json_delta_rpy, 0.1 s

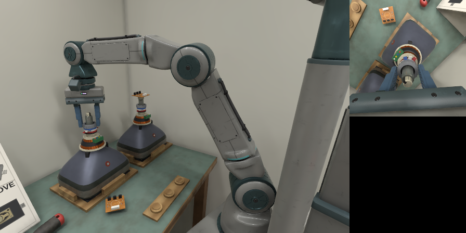R 515 279 996, 0 0 -100, 48 87 0, 44. Camera -140 489 1247, 69 -64 -33, -67 -74 2

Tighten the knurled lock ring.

{"arm": {"grip": 0.35}}
